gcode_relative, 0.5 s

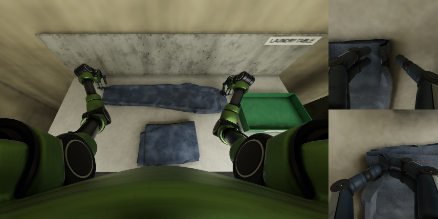R 630 -482 40, 0 0 -100, -100 -3 0, 12, tips 0 -12 139, 12 17 143, -12 17 143. L 685 497 48, 0 0 -100, 100 -4 0, 43, tips 0 31 146, 12 -29 147, -12 -29 147. Base. Head 0 63. Camera 98 0 775, 45 0 -89, 0 -100 0

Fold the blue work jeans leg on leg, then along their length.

T1 G91 G1 X10.1 Y0.0 Z-0.6 A0.0 B0.0 C0.0 S28.0
T1 M100 (thumb) 0.0 -13.9 7.5
T1 M100 (index) 0.0 9.8 4.2
T1 M100 (middle) 0.0 9.6 4.3
T2 G91 G1 X-25.4 Y0.3 Z-3.3 A0.0 B0.0 C0.0 S12.1
T2 M100 (thumb) 0.0 -11.9 -0.3
T2 M100 (index) 0.0 11.4 -0.3
T2 M100 (middle) 0.0 11.3 -0.3
